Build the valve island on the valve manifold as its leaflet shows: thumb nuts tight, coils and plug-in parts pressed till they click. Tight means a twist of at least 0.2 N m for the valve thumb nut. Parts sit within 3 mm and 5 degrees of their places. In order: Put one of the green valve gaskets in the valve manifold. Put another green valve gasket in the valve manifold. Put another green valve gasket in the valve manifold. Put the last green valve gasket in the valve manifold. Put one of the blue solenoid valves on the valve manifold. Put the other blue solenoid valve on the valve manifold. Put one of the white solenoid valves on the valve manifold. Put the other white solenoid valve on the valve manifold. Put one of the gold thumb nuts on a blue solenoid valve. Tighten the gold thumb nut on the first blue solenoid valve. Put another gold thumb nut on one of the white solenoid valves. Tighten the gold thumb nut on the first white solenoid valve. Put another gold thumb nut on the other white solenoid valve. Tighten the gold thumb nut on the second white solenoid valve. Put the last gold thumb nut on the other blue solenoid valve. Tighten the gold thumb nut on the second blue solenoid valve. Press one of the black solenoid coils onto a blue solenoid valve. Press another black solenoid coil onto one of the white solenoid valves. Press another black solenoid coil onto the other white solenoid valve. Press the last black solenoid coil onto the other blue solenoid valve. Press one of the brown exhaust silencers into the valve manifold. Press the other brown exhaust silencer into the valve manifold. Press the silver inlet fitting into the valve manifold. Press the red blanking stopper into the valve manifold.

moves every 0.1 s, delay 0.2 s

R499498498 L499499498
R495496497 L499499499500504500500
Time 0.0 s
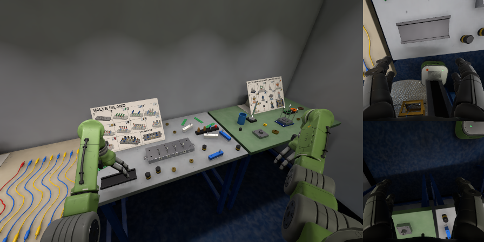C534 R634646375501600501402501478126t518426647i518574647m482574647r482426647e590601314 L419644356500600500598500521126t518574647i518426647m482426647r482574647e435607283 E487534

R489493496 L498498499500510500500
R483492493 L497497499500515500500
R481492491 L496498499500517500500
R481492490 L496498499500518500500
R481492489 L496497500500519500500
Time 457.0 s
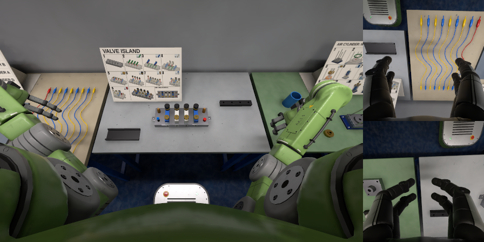C562 R613658320501600501400501501034t519475646i518525647m482525647r482476646e565616264 L355629325500600500400500501126t518574647i518426647m482426647r482574647e411591278 E500562

hold
hold
hold
hold
hold
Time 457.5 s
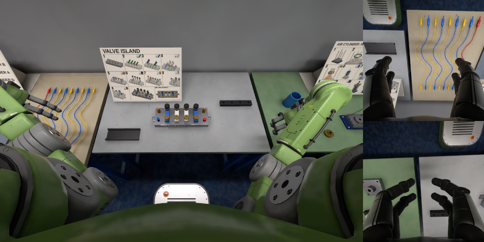C562 R613658320501600501400501501034t519475646i518525647m482525647r482476646e565616264 L355629325500600500400500501126t518574647i518426647m482426647r482574647e411591278 E500562

done
